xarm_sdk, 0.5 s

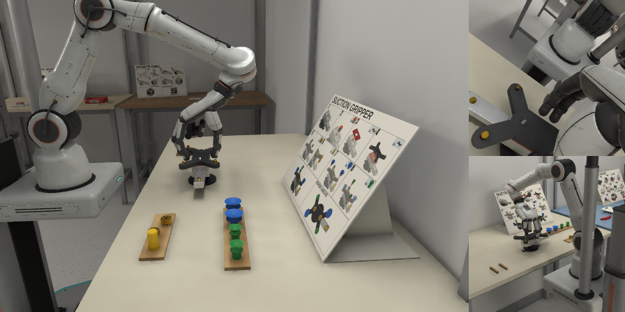R 483 0 943, 1 1 -100, -100 -1 -1, 62, tips 21 25 177, 34 108 178, 9 108 178, -14 58 93, -31 57 83. Base. Camera 559 -977 1253, 3 95 -31, 100 -4 -2
arm.set_servo_cartesian([482.6, 0.5, 943.2, -179.6, 0.3, -89.5])
arm.set_gripper_position(386)
arm.move_thumb(21.5, 24.9, 176.5)
arm.move_index(33.7, 107.9, 178.2)
arm.move_middle(8.6, 108.4, 178.1)
arm.move_ring(-14.1, 57.6, 93.3)
arm.move_little(-30.7, 56.8, 82.9)
base.move(0.0, 0.0, 0.0)

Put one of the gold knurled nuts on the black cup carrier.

arm.set_servo_cartesian([478.4, -15.6, 976.3, -179.6, 0.4, -88.5])
arm.set_gripper_position(360)
arm.move_thumb(21.5, 28.0, 176.5)
arm.move_index(33.7, 104.8, 178.2)
arm.move_middle(8.6, 105.3, 178.1)
arm.move_ring(-14.4, 57.2, 93.3)
arm.move_little(-29.5, 55.5, 84.6)
base.move(0.1, 0.0, 0.0)
